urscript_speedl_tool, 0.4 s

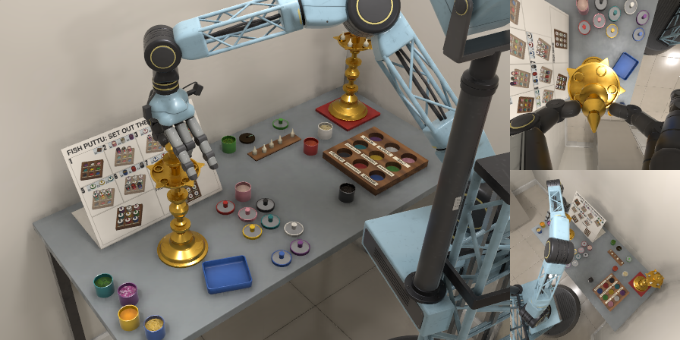R -199 933 1232, 1 100 -2, 65 -2 -76, 44, tips 0 -35 158, 30 124 157, 0 32 160, -30 125 157. Base. Camera 1284, 0 63 78, 100 0 0

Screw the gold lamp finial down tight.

speedl(in_tool([0.000, 0.001, 0.000, 0.01, 0.00, -1.40]), a=5)
rq_move(197)
set_thumb([0.000, 0.015, 0.000])
set_index([0.000, 0.000, 0.000])
set_middle([0.000, -0.011, 0.000])
set_ring([0.000, 0.000, 0.000])
set_base([0.000, 0.000, 0.000])
